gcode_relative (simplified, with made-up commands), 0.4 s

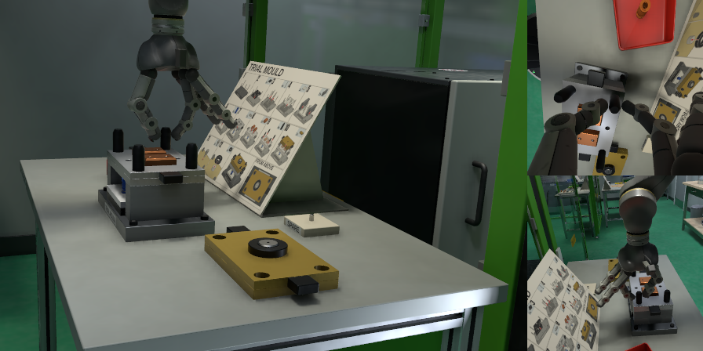R 558 -87 149, 0 0 -100, 100 -1 0, 23, tips 0 -24 176, 30 124 158, 0 22 179, -30 124 158. Camera 41 -1190 340, 55 81 -22, 83 -55 5

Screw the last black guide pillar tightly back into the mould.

G91 G1 X0.0 Y-0.5 Z-0.2 A-0.2 B-0.1 C49.3 S23.0
